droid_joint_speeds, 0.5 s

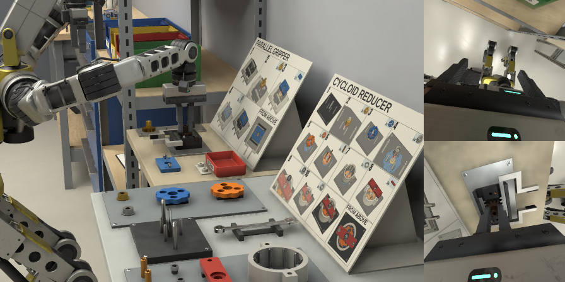R joints 130 60 -119 94 -71 95 -52, 439 -342 55, 0 0 -100, -99 14 0, 15. L joints 128 33 -68 107 138 -115 92, 255 114 224, 0 0 -100, 0 -100 0, 110. Torso joints 238. Base. Camera -194 -2085 584, 36 89 -29, 92 -38 -1

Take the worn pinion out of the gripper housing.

[0.03, -0.02, 0.03, -0.04, 0.02, 0.06, -0.01, 1.00, 0.00, 0.00, 0.00, 0.00, 0.00, 0.00, 0.00, 0.00, 0.000, 0.000, 0.000, 0.000]
